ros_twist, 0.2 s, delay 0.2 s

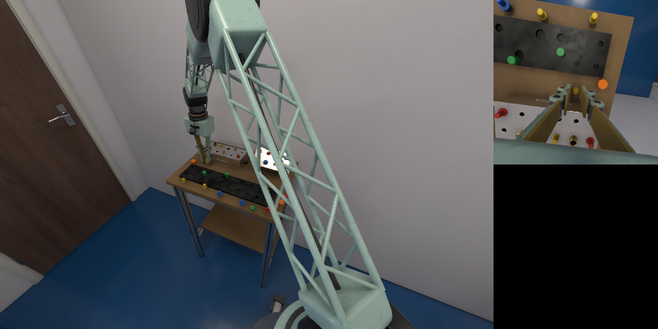R 887 107 924, 0 0 -100, 70 71 0, 23. Base. Head -21 39. Camera 60 179 1523, 72 -28 -63, -36 -93 0

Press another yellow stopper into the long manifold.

twist: {linear: {x: -0.003, y: 0.000, z: -0.001}, angular: {x: 0.00, y: 0.00, z: 0.00}}
gripper: {position: 0.010}
cmd_vel: {linear: {x: 0.000, y: 0.000}, angular: {z: 0.00}}
head: {pan: 0.00, tilt: 0.00}
